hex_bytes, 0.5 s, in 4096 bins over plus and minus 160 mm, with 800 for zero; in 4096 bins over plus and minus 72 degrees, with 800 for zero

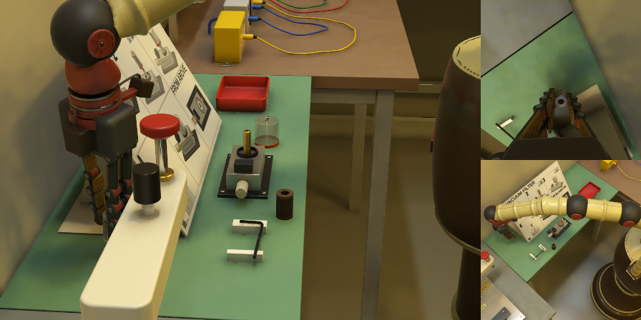R -184 551 952, 0 99 16, -81 -9 58, 24. Camera 616, 0 44 90, 100 1 0

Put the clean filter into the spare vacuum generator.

6FB5AE69A82B803845DA8
